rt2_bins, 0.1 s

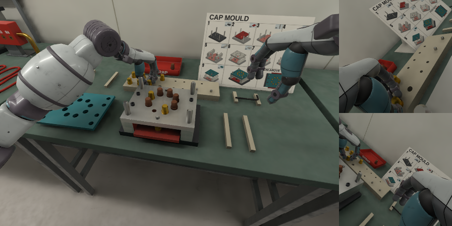R 605 -219 193, 12 2 -99, 98 15 12, 70, tips 22 13 153, 33 103 155, 9 103 154. L 823 130 51, 10 -7 -99, -80 59 -12, 11, tips 21 -41 153, 33 -73 154, 9 -71 155. Base. Camera 259 5 413, 71 4 -70, 6 -100 0

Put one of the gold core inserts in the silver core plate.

0 128 128 128 128 128 128 104 128 128 128 128 128 128 128 128 128 128 128 129 128 128 128 255 128 128 128 128 128 128 128 128 128 128 128 128
